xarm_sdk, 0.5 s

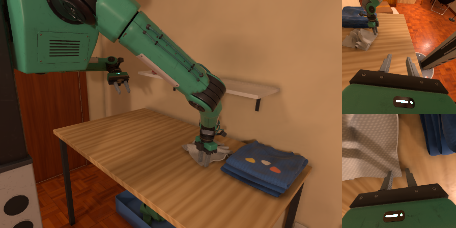R 613 -257 17, 1 5 -100, -25 -97 -5, 36. L 471 188 307, -18 -80 -58, -97 24 -3, 42. Base. Camera -224 -808 584, 69 65 -32, 69 -72 4
right.set_servo_cartesian([613.2, -257.4, 16.9, -176.9, 0.0, -14.3])
right.set_gripper_position(277)
left.set_servo_cartesian([470.5, 188.3, 306.9, -176.6, -54.8, -106.7])
left.set_gripper_position(325)
base.move(0.0, 0.0, 0.0)

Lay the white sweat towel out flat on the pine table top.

right.set_servo_cartesian([612.7, -257.7, 14.0, -177.0, 0.0, -14.3])
right.set_gripper_position(215)
left.set_servo_cartesian([470.6, 188.2, 306.9, -176.6, -54.8, -106.7])
base.move(0.0, -0.1, 0.0)
